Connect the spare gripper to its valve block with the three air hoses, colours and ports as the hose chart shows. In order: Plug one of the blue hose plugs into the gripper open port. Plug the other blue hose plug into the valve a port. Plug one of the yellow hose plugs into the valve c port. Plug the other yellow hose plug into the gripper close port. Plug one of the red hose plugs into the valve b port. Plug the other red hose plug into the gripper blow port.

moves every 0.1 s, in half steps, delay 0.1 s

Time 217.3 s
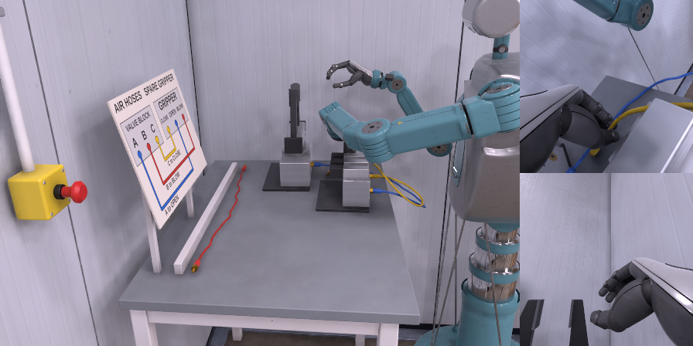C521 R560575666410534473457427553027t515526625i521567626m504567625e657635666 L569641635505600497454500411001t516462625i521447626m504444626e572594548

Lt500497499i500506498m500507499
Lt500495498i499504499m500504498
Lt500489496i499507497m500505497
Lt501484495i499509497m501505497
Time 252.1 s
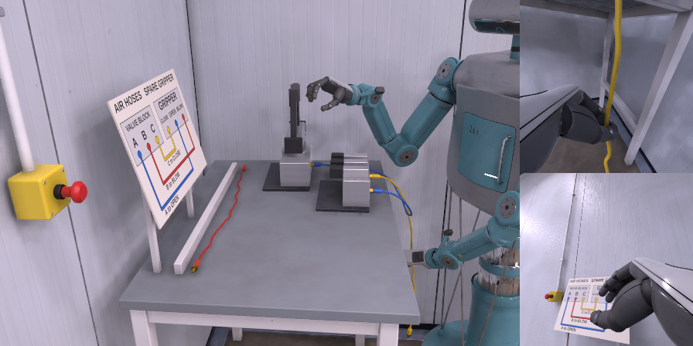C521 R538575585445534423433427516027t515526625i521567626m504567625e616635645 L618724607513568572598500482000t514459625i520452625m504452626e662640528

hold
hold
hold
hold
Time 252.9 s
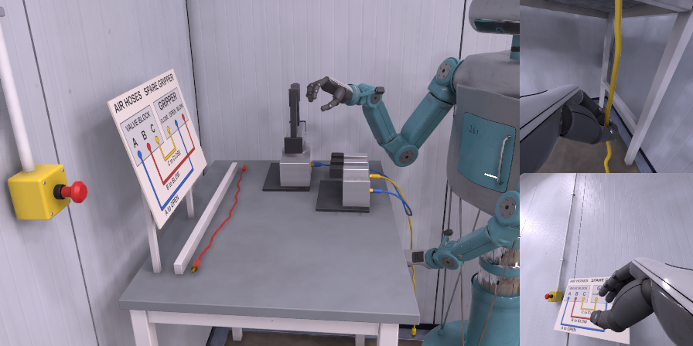C521 R538575585445534423433427516027t515526625i521567626m504567625e616635645 L618724607513568572598500482000t514459625i520452625m504452626e662640528

hold
hold
hold
hold
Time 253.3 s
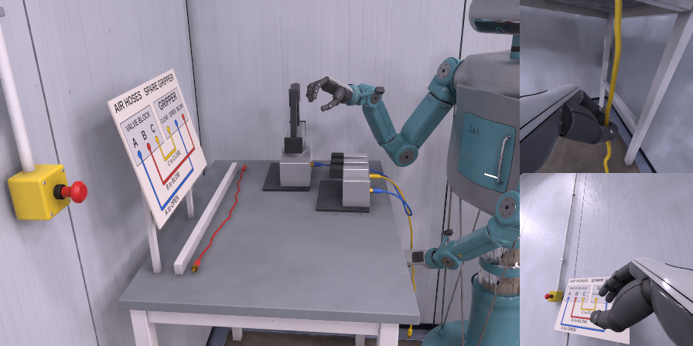C521 R538575585445534423433427516027t515526625i521567626m504567625e616635645 L618724607513568572598500482000t514459625i520452625m504452626e662640528

hold
hold
hold
hold
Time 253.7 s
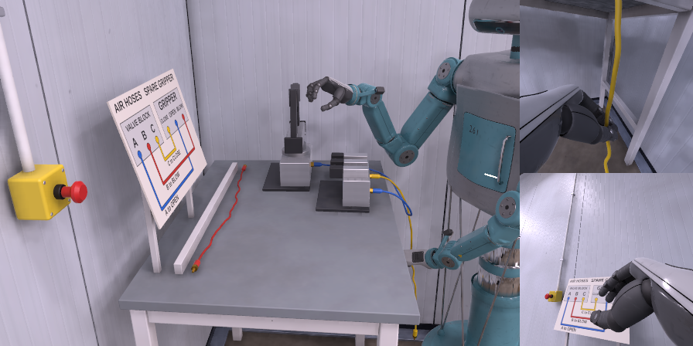C521 R538575585445534423433427516027t515526625i521567626m504567625e616635645 L618724607513568572598500482000t514459625i520452625m504452626e662640528

hold
hold
hold
hold
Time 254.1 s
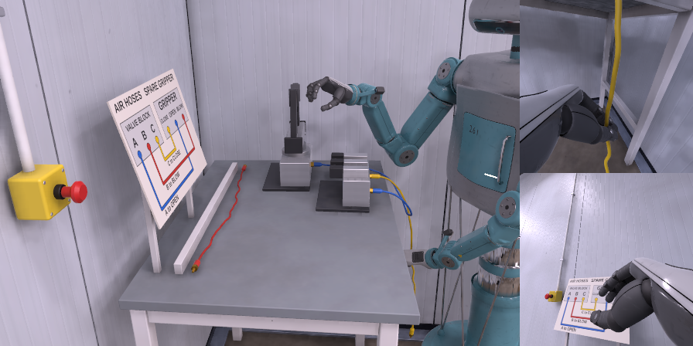C521 R538575585445534423433427516027t515526625i521567626m504567625e616635645 L618724607513568572598500482000t514459625i520452625m504452626e662640528

hold
hold
hold
hold
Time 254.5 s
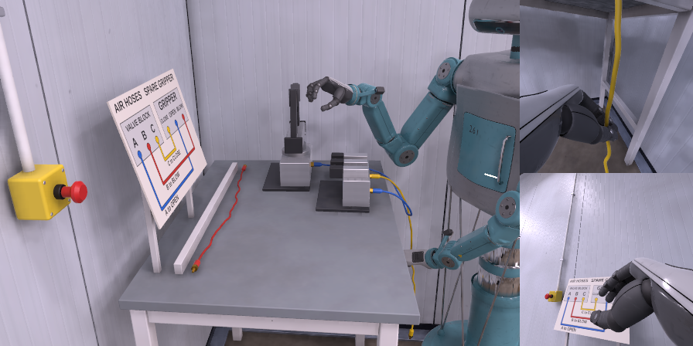C521 R538575585445534423433427516027t515526625i521567626m504567625e616635645 L618724607513568572598500482000t514459625i520452625m504452626e662640528

hold
hold
hold
hold
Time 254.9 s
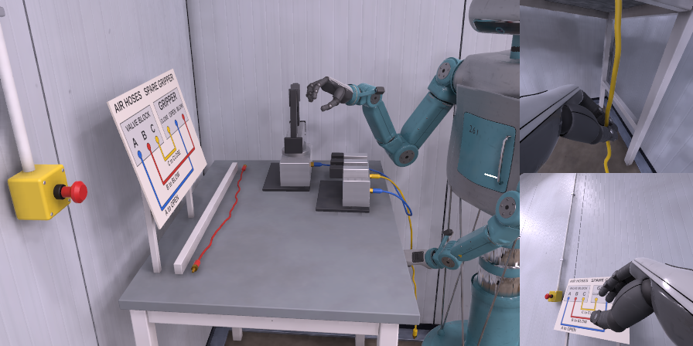C521 R538575585445534423433427516027t515526625i521567626m504567625e616635645 L618724607513568572598500482000t514459625i520452625m504452626e662640528

hold
hold
hold
hold
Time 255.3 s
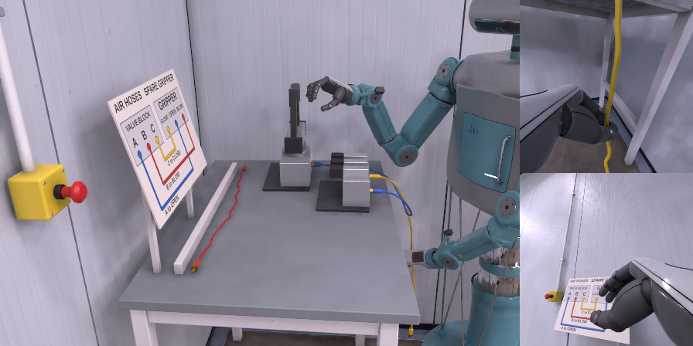C521 R538575585445534423433427516027t515526625i521567626m504567625e616635645 L618724607513568572598500482000t514459625i520452625m504452626e662640528

hold
hold
hold
hold
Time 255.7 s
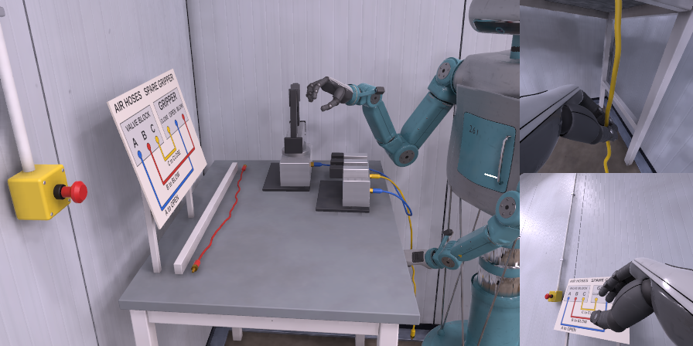C521 R538575585445534423433427516027t515526625i521567626m504567625e616635645 L618724607513568572598500482000t514459625i520452625m504452626e662640528

hold
hold
hold
hold
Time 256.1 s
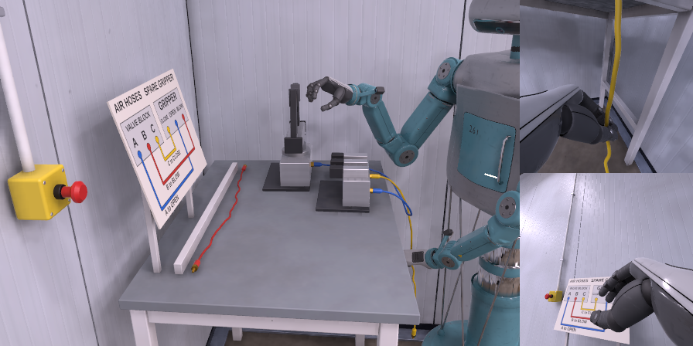C521 R538575585445534423433427516027t515526625i521567626m504567625e616635645 L618724607513568572598500482000t514459625i520452625m504452626e662640528

hold
hold
hold
hold
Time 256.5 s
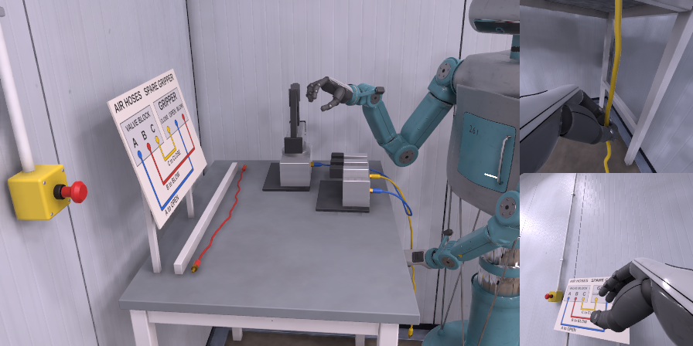C521 R538575585445534423433427516027t515526625i521567626m504567625e616635645 L618724607513568572598500482000t514459625i520452625m504452626e662640528

hold
hold
hold
hold
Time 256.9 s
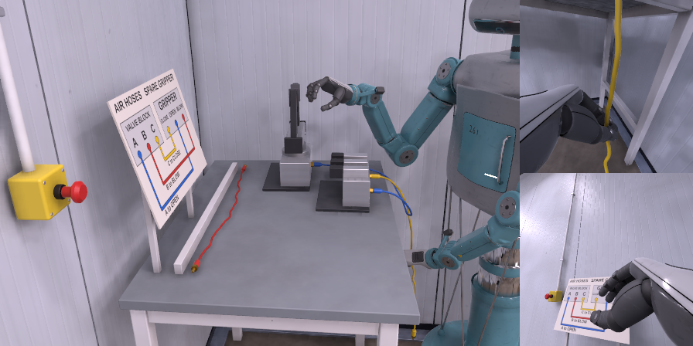C521 R538575585445534423433427516027t515526625i521567626m504567625e616635645 L618724607513568572598500482000t514459625i520452625m504452626e662640528

hold
hold
hold
hold
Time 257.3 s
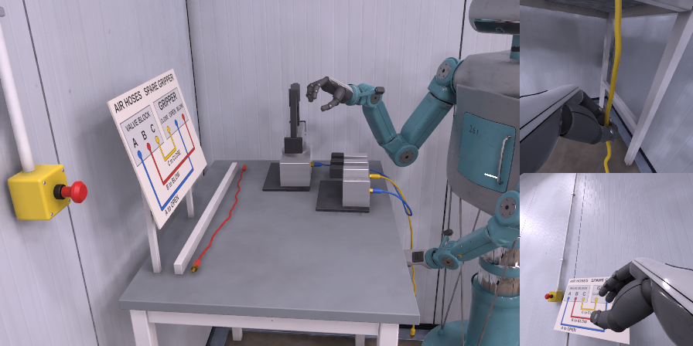C521 R538575585445534423433427516027t515526625i521567626m504567625e616635645 L618724607513568572598500482000t514459625i520452625m504452626e662640528

hold
hold
hold
hold
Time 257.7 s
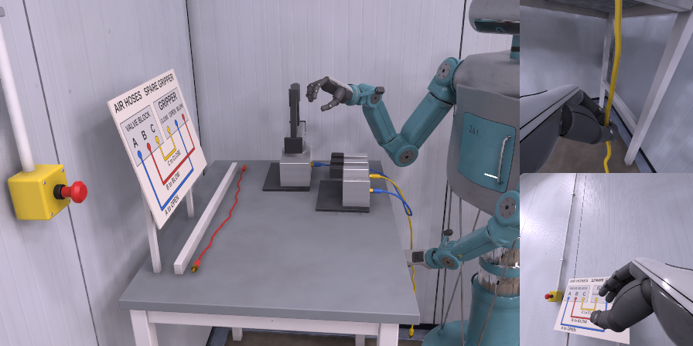C521 R538575585445534423433427516027t515526625i521567626m504567625e616635645 L618724607513568572598500482000t514459625i520452625m504452626e662640528

hold
hold
hold
hold
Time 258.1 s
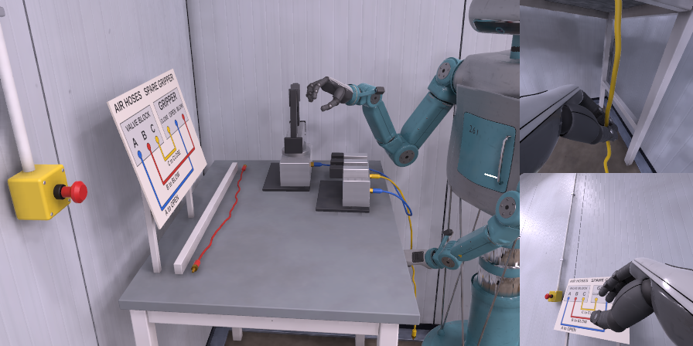C521 R538575585445534423433427516027t515526625i521567626m504567625e616635645 L618724607513568572598500482000t514459625i520452625m504452626e662640528

hold
hold
hold
hold
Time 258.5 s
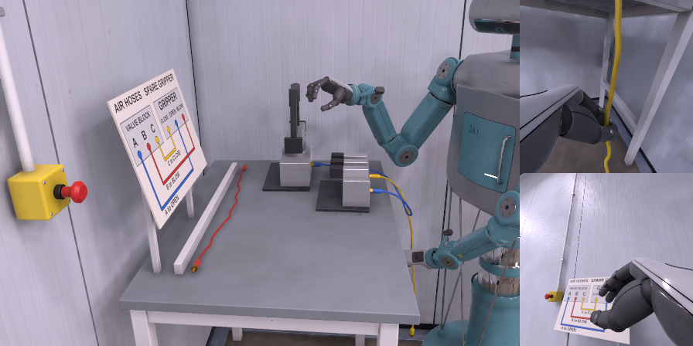C521 R538575585445534423433427516027t515526625i521567626m504567625e616635645 L618724607513568572598500482000t514459625i520452625m504452626e662640528

hold
hold
hold
hold
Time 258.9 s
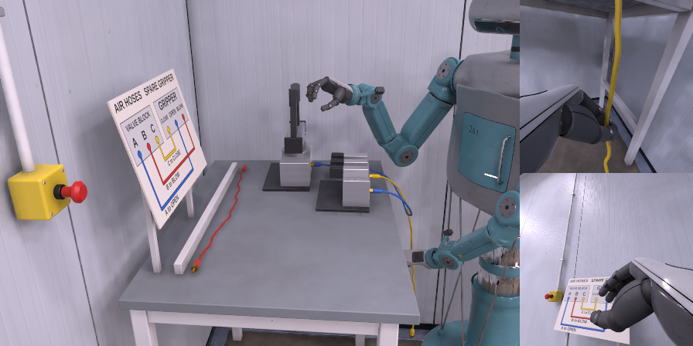C521 R538575585445534423433427516027t515526625i521567626m504567625e616635645 L618724607513568572598500482000t514459625i520452625m504452626e662640528

hold
hold
hold
hold
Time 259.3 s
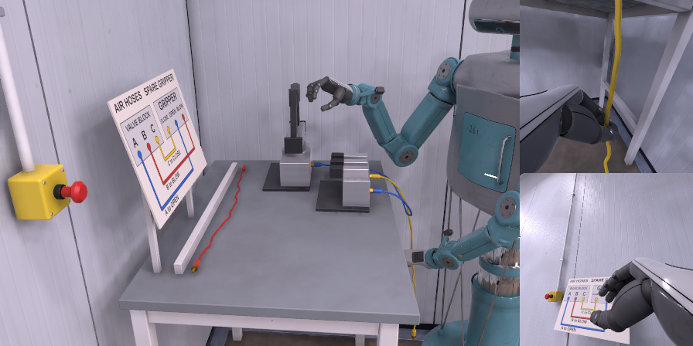C521 R538575585445534423433427516027t515526625i521567626m504567625e616635645 L618724607513568572598500482000t514459625i520452625m504452626e662640528

hold
hold
hold
hold
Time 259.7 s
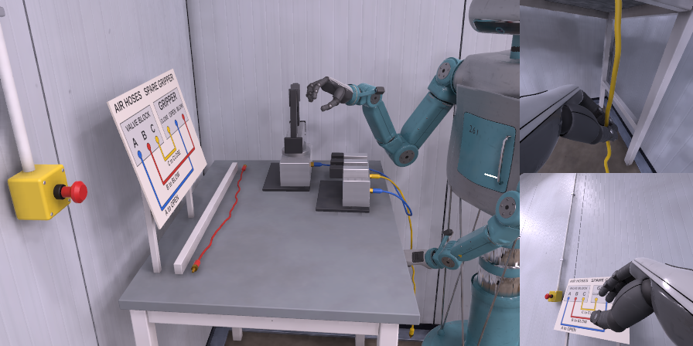C521 R538575585445534423433427516027t515526625i521567626m504567625e616635645 L618724607513568572598500482000t514459625i520452625m504452626e662640528

hold
hold
hold
hold
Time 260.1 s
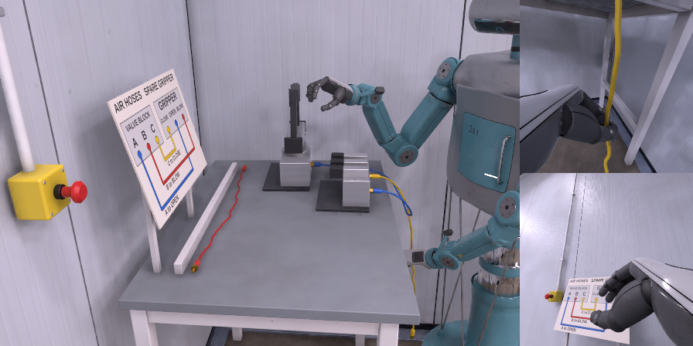C521 R538575585445534423433427516027t515526625i521567626m504567625e616635645 L618724607513568572598500482000t514459625i520452625m504452626e662640528

hold
hold
hold
hold
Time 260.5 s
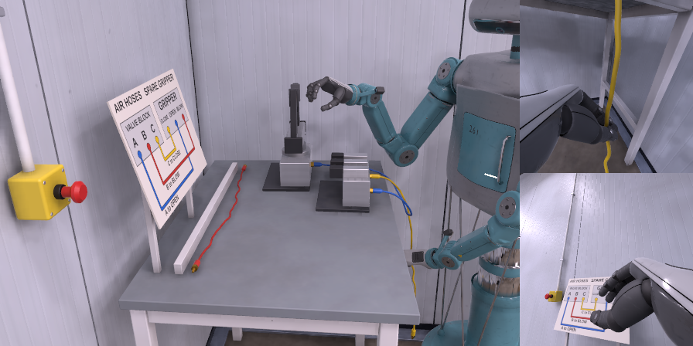C521 R538575585445534423433427516027t515526625i521567626m504567625e616635645 L618724607513568572598500482000t514459625i520452625m504452626e662640528

hold
hold
hold
hold
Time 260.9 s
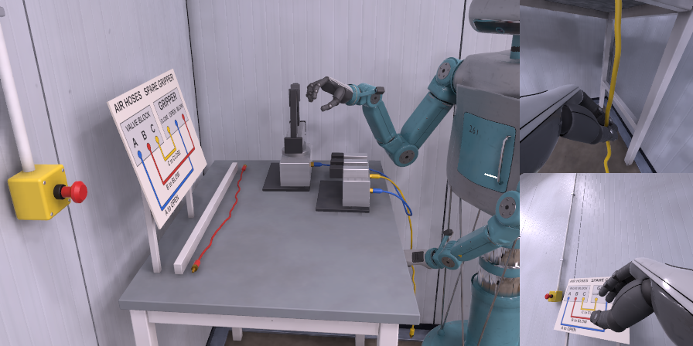C521 R538575585445534423433427516027t515526625i521567626m504567625e616635645 L618724607513568572598500482000t514459625i520452625m504452626e662640528

hold
hold
hold
hold
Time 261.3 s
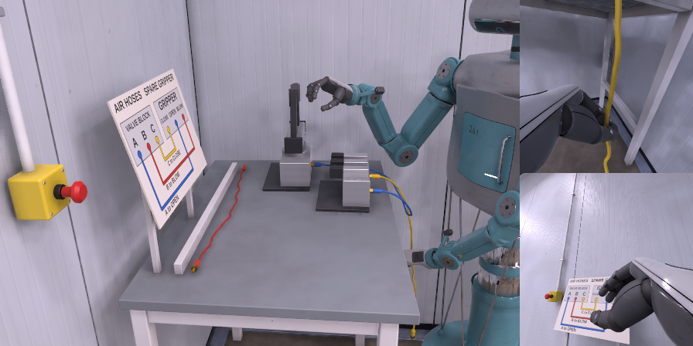C521 R538575585445534423433427516027t515526625i521567626m504567625e616635645 L618724607513568572598500482000t514459625i520452625m504452626e662640528

hold
hold
hold
hold
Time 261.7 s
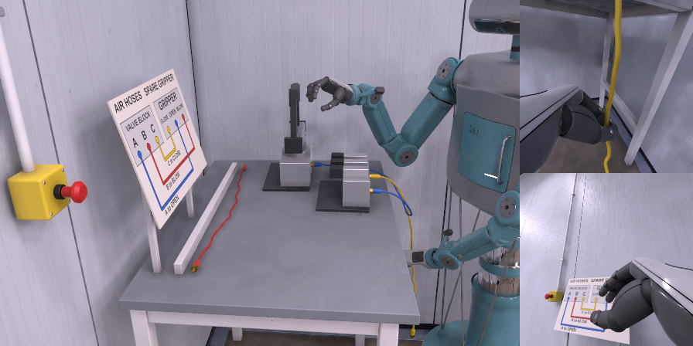C521 R538575585445534423433427516027t515526625i521567626m504567625e616635645 L618724607513568572598500482000t514459625i520452625m504452626e662640528

hold
hold
hold
hold
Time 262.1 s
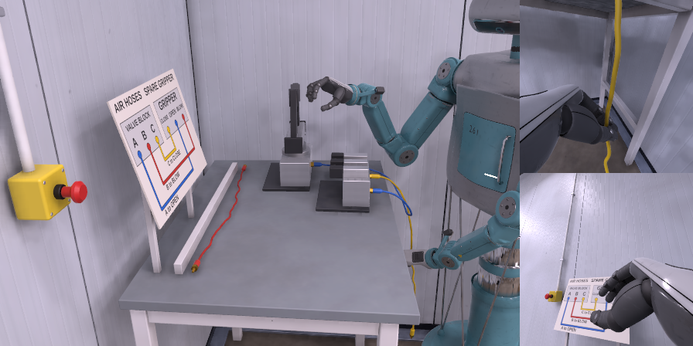C521 R538575585445534423433427516027t515526625i521567626m504567625e616635645 L618724607513568572598500482000t514459625i520452625m504452626e662640528

hold
hold
hold
hold
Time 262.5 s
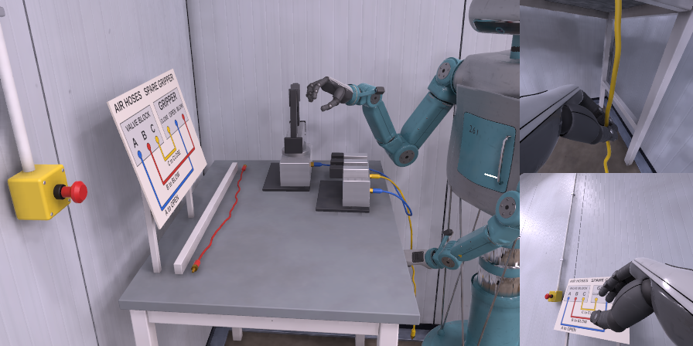C521 R538575585445534423433427516027t515526625i521567626m504567625e616635645 L618724607513568572598500482000t514459625i520452625m504452626e662640528

hold
hold
hold
hold
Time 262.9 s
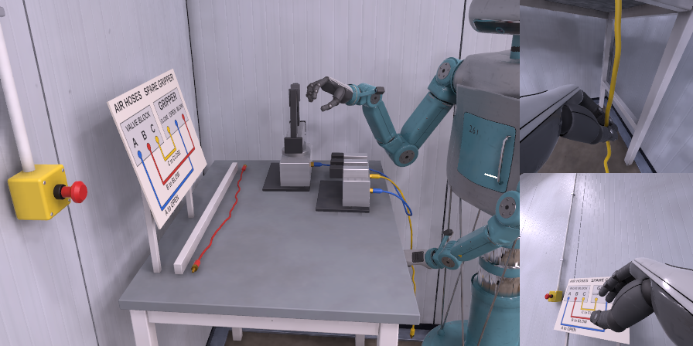C521 R538575585445534423433427516027t515526625i521567626m504567625e616635645 L618724607513568572598500482000t514459625i520452625m504452626e662640528

L501494494
L502484486t504476491i499515494m501509496
L501466474t504475490i499515493
L499448462500502500500m501509495
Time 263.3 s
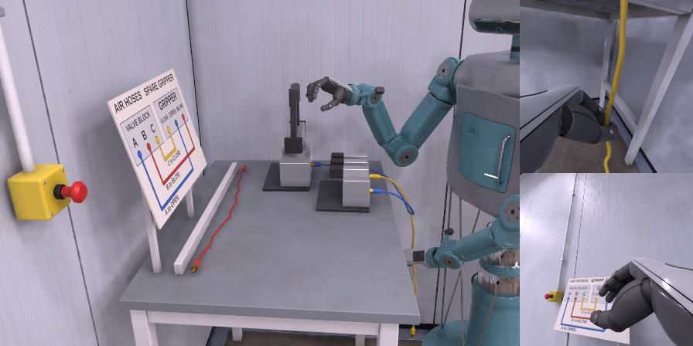C521 R538575585445534423433427516027t515526625i521567626m504567625e616635645 L618722606513568572598499482000t514459625i521453625m504452626e663641525

L497432443
L497420433500502502500
L495414427498502502500
L495412427
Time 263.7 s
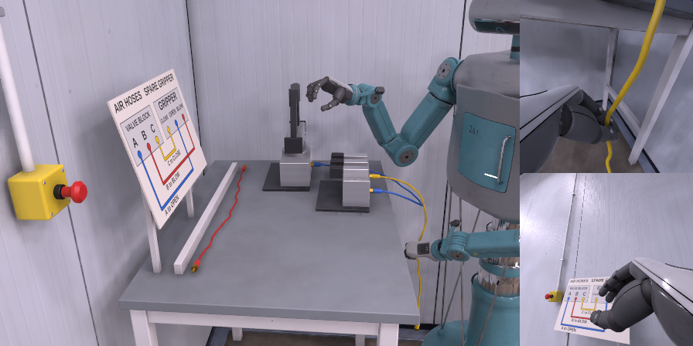C521 R538575585445534423433427516027t515526625i521567626m504567625e616635645 L618708593514569571598500481000t514459625i522453624m506452626e678644510

L497412429500502500500
L497412431500504500500
L497412433498504502500
L494416437494506503500
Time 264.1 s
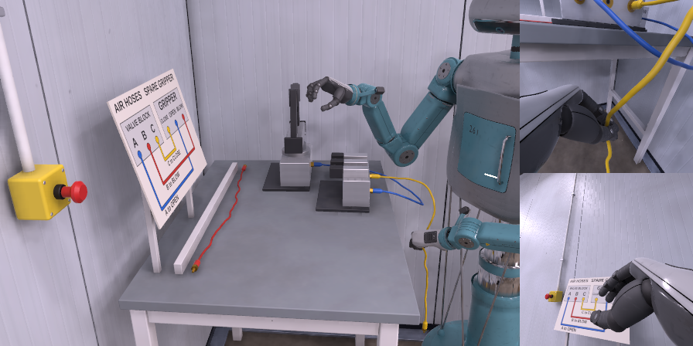C521 R538575585445534423433427516027t515526625i521567626m504567625e616635645 L617690578515571569598500479000t514459625i522453624m506452626e687641496

L491422444487510506500
L488426452483516510500
L485430462476522513500
L484434470470526516500
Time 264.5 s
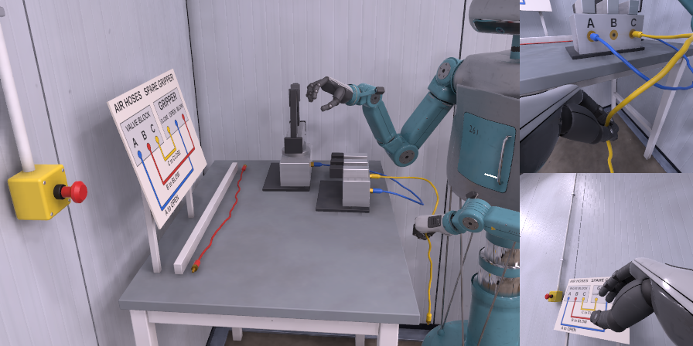C521 R538575585445534423433427516027t515526625i521567626m504567625e616635645 L615674567516578560596503471000t514459625i522453624m506452626e686636484

L481436473465528518500
L481438475465528518500
L481438473465528518500
L483440474465528520500
